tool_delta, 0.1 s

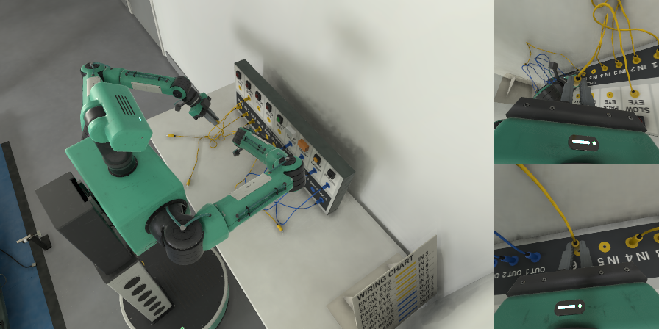R 99 1257 966, 54 77 34, -54 0 84, 13. L -135 1110 1001, 62 76 -17, 27 0 96, 13. Base. Camera 2127, 0 82 57, 100 0 0

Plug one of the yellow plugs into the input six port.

R496500503500500500487 L500500500500500500487 B500500500
